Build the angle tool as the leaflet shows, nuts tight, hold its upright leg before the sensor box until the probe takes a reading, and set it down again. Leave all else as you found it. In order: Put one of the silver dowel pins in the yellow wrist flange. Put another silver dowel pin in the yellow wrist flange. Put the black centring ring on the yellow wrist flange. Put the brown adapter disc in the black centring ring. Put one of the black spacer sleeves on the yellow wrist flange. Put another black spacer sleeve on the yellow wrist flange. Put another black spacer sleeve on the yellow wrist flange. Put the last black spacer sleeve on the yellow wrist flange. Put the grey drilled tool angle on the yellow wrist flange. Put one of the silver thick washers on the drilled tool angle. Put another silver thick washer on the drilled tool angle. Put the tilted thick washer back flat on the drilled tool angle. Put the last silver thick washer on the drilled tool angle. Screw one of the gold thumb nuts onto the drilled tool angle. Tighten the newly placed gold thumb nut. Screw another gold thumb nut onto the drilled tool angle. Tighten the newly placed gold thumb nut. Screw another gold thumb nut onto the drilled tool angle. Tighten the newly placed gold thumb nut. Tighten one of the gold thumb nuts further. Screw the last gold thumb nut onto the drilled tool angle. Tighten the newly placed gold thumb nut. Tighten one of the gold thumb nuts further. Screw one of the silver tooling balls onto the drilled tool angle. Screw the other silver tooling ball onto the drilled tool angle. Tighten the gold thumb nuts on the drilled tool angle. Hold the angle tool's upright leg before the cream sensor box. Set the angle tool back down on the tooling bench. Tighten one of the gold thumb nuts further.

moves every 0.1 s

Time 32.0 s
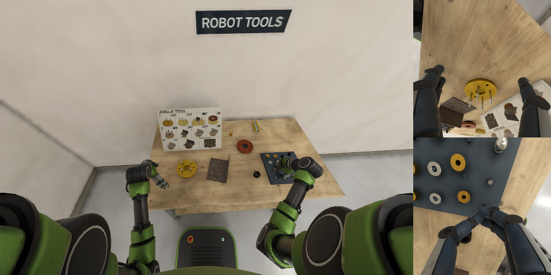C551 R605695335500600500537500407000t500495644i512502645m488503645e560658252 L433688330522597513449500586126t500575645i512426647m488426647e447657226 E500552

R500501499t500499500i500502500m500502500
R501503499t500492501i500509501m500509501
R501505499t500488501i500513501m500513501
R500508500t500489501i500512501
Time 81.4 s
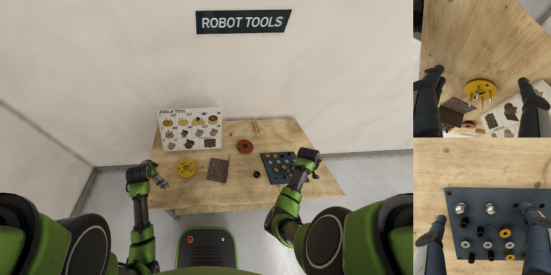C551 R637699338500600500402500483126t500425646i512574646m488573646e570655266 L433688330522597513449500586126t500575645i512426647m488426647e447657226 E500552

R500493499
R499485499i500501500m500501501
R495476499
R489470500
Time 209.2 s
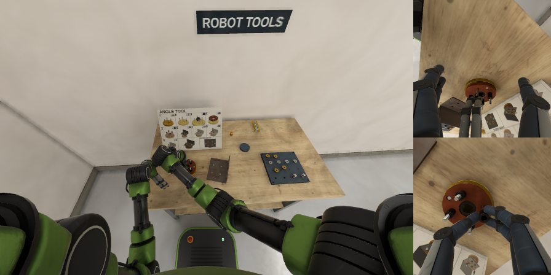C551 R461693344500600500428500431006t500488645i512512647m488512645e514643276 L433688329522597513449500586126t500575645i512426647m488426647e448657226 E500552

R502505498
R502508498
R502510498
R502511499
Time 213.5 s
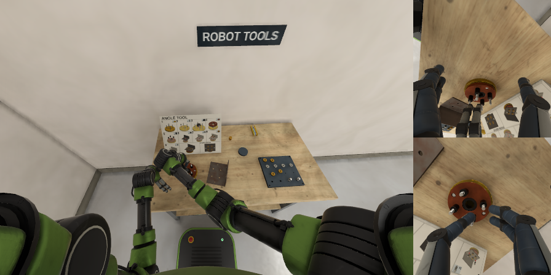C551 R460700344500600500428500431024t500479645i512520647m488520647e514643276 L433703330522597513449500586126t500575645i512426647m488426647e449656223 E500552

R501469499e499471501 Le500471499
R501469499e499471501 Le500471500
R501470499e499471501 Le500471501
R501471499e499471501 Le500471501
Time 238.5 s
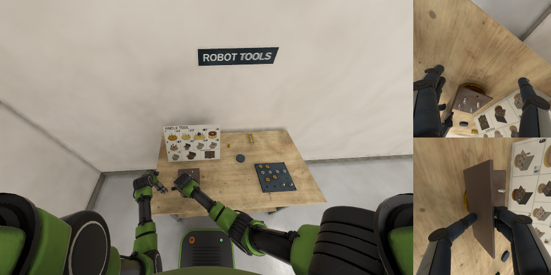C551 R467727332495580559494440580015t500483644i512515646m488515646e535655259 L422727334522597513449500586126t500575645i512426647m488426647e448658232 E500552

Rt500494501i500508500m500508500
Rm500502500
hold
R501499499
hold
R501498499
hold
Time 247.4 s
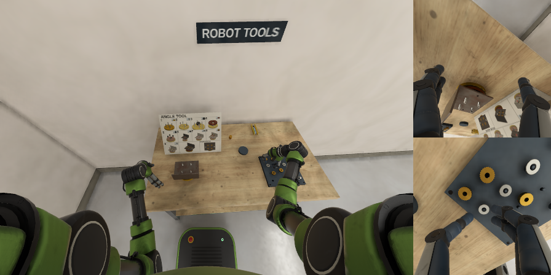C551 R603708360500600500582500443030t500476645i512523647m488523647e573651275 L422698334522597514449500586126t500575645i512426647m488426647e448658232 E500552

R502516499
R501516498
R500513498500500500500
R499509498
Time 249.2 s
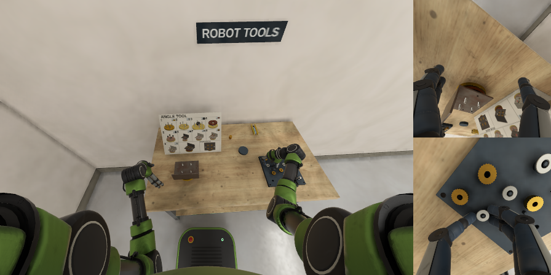C551 R603714360500600500582500443019t500481645i512518647m488518647e573651276 L422698334522597514449500586126t500575645i512426647m488426647e448658232 E500552

Rt500505500i500495500m500494500
Rt500501500i500498500m500494500
Rt500499500i500500499m500494500
Rt500506498i500495498m500497498
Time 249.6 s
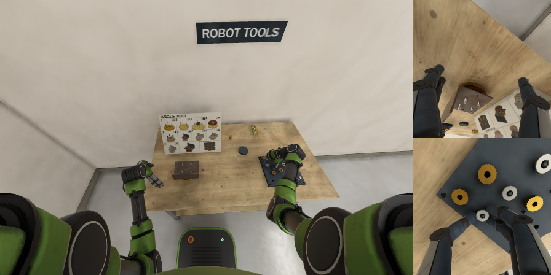C551 R603714360500600500582500443016t500482646i512517647m488513647e573651276 L422698334522597514449500586126t500575645i512426647m488426647e448658232 E500552

Rt500512496i500492497m500495497
Rt500514495i500490497m500494497
Rt500510497i500492498m500494498
Rt500508497i500491497
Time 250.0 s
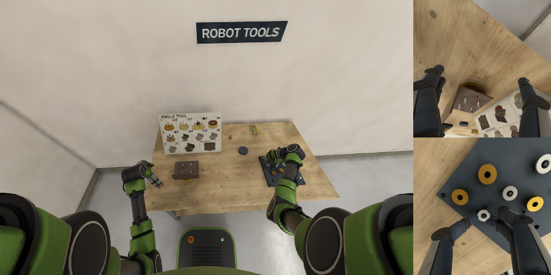C551 R603714360500600500582500443012t500485645i512517647m488512646e573651275 L422698334522597513449500586126t500575645i512426647m488426647e448658232 E500552

Rt500508497i500489496
R500497499
R500496499i500488496m500498499
R500493499t500509496
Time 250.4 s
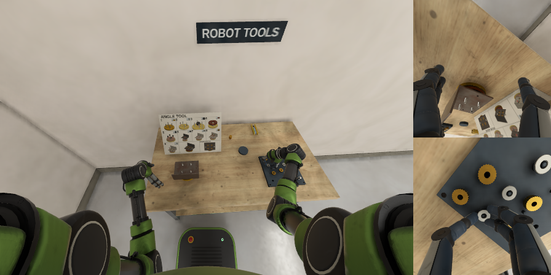C551 R603714360500600500582500443011t500485645i512517647m488510646e573651275 L422698334522597513449500586126t500575645i512426647m488426647e448658232 E500552

R500491499
R500489499
R500488499
R500489500
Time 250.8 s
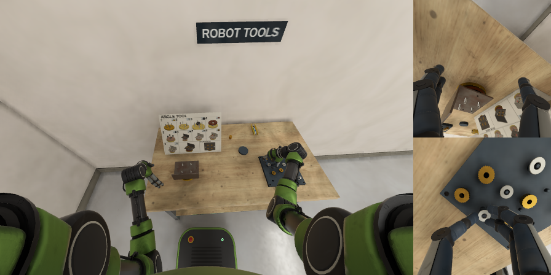C551 R603711360500600500582500443011t500486644i512517647m488510646e573651275 L422698334522597513449500586126t500575645i512426647m488426647e448658232 E500552

R499490500
R499493500
R499495499
Rt500507497i500487495
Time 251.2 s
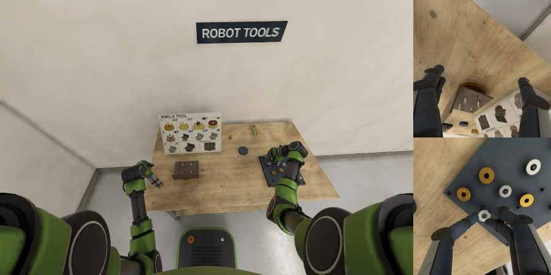C551 R603709360500600500582500443011t500486644i512517647m488510646e573651275 L422698334522597513449500586126t500575645i512426647m488426647e448658232 E500552

hold
hold
R500499499t500507498i500490497m500499500
R501498499t500506498i500491497
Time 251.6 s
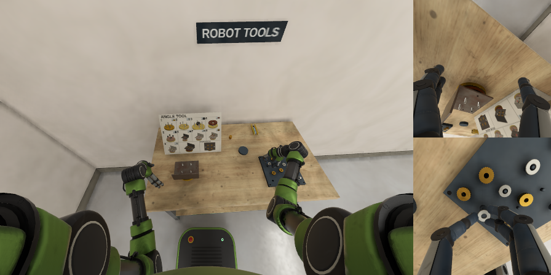C551 R603708360500600500582500443011t500485645i512517647m488511646e573651275 L422698334522597513449500586126t500575645i512426647m488426647e448658232 E500552

R501497500t500505499m500501500
R500496500i500492497
R499495500t500504499i500491497m500501500
R499494500t500503499
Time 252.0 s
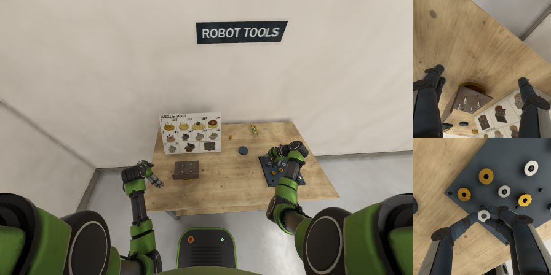C551 R603707360500600500582500443012t500485645i512517647m488511646e573651276 L422698334522597513449500586126t500575645i512426647m488426647e448658232 E500552

Rm500501501
R499496499
R499497499t500502500i500494498m500499500
Rm500499499
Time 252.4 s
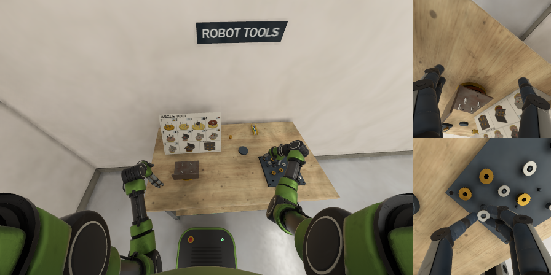C551 R603706360500600500582500443013t500484646i512517647m488512646e573651276 L422698334522597513449500586126t500575645i512426647m488426647e448658232 E500552

Rt500502499
Rt500503499
Ri500495498
hold
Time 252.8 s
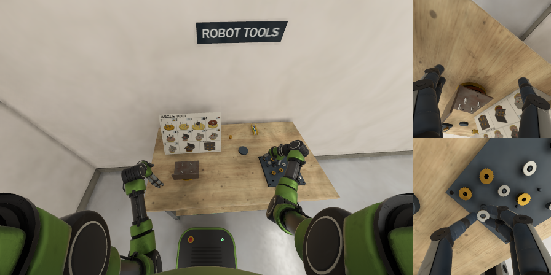C551 R603706360500600500582500443013t500483646i512516647m488511646e573651276 L422698334522597513449500586126t500575645i512426647m488426647e448658232 E500552

hold
R496497499
R491493499
R482487499
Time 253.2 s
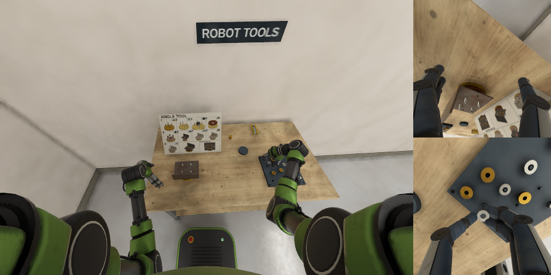C551 R602706360500600500582500443013t500483646i512516647m488511646e573651275 L422698334522597513449500586126t500575645i512426647m488426647e448658232 E500552

R475481498
R465476498
R458473499500499500500
R449478499500497500500
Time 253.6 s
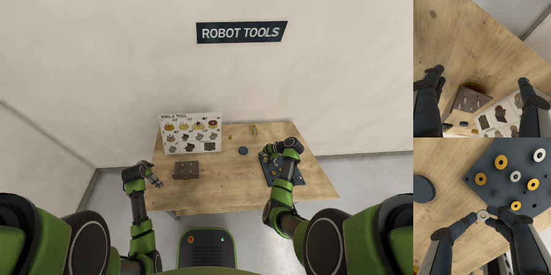C551 R591698360500600500582500443013t500483646i512516647m488511646e569653273 L422698334522597513449500586126t500575645i512426647m488426647e448658232 E500552

R442484499500496500500
R435493497499494501500
R429498497500494501500
R426500496500493501500
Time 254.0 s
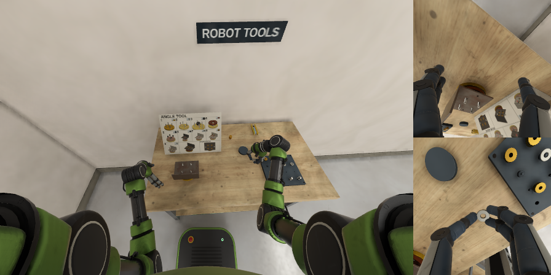C551 R571696359500600499586499448013t500483646i512516647m488511646e562655269 L422698334522597513449500586126t500575645i512426647m488426647e448658232 E500552

R426499496500493500500
R426498496500493500500
R427499498500493501500i500496499
R427499499500493501500
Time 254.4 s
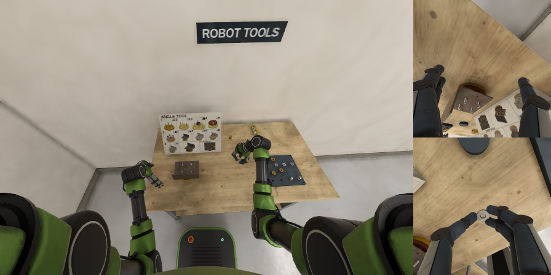C551 R548696359501600499589499455013t500483646i512516647m488511646e557656266 L422698334522597513449500586126t500575645i512426647m488426647e448658232 E500552

R427498499500493501500t500504499
R427498498501493501500t500504498i500495498m500499500
R427499497501493501500
R425501497501493501500i500494498
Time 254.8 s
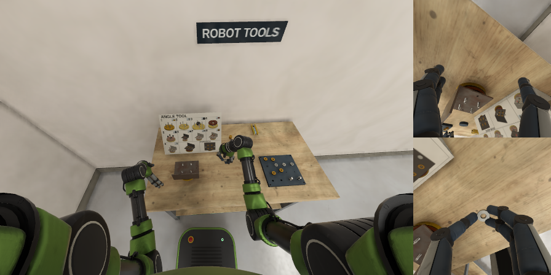C551 R528695358501600500592499461013t500484645i512517647m488511646e552656267 L422698334522597513449500586126t500575645i512426647m488426647e448658232 E500552

R424501498500493501500t500504499
R424501497500494500500
R425499496500495500500t500505499i500493498m500498499
R427499496t500506498
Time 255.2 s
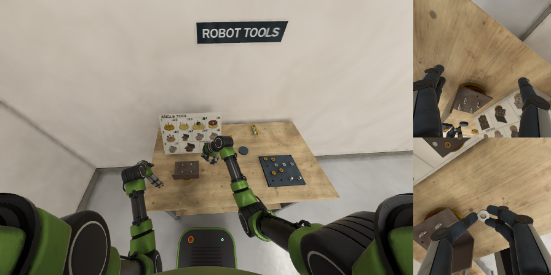C551 R501696358501600500595499468013t500484645i512517647m488511646e546654271 L422698334522597513449500586126t500575645i512426647m488426647e448658232 E500552

R428499497m500497499
R431499498i500492498m500498499
R434498498
R439500498
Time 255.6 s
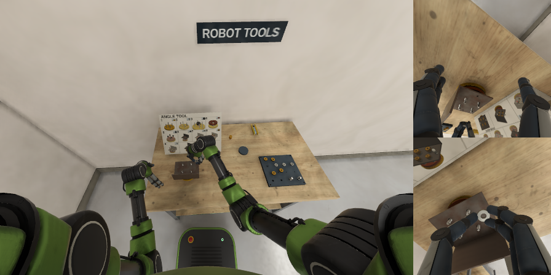C551 R479696357501600499595499469012t500484645i512517647m488510645e537651276 L422698334522597513449500586126t500575645i512426647m488426647e448658232 E500552

R445502496
R453505496
R461507496
R469509497
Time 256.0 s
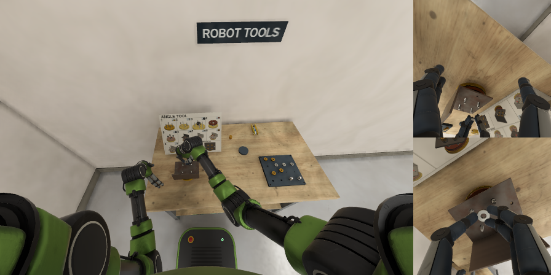C551 R464698356501600499595499469012t500484645i512517647m488510645e530648280 L422698334522597513449500586126t500575645i512426647m488426647e448658232 E500552

R477510498
R484509499
R490509499
hold
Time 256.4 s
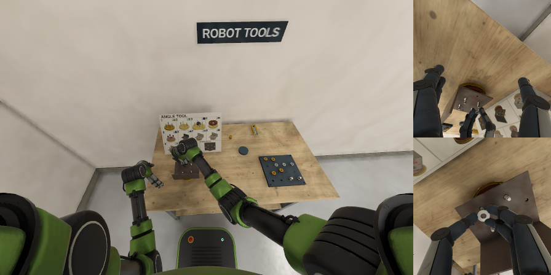C551 R458701356501600500595499469012t500484645i512517647m488510645e526646281 L422698334522597513449500586126t500575645i512426647m488426647e448658231 E500552

hold
hold
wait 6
R502499499
hold
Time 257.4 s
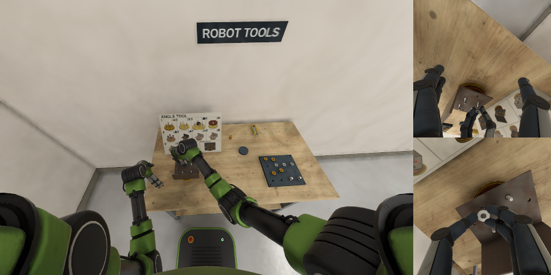C551 R458702356501600500595499469012t500484645i512517647m488510645e526646281 L422698334522597513449500586126t500575645i512426647m488426647e448658232 E500552

hold
hold
R501500499
R501502499
R501504499
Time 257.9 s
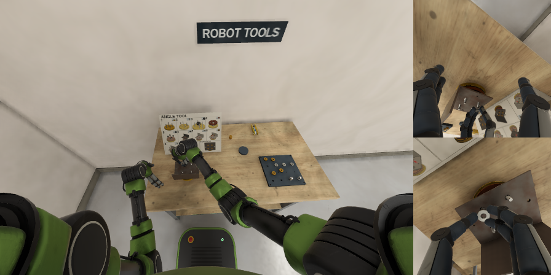C551 R458702356501600500595499469012t500484645i512517647m488510645e526646281 L422698334522597513449500586126t500575645i512426647m488426647e448658232 E500552

R501505499
R501504499
R501503499
hold
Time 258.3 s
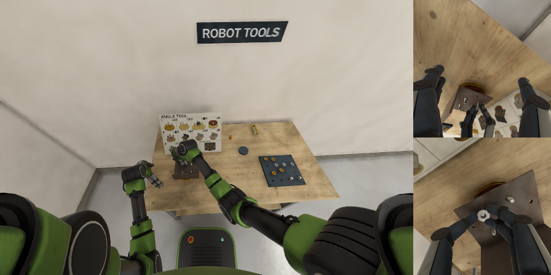C551 R458703356501600500595499469012t500484645i512517647m488510645e526646281 L422698334522597513449500586126t500575645i512426647m488426647e448658231 E500552

hold
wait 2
Rt500505499i500491497m500499500
hold
hold
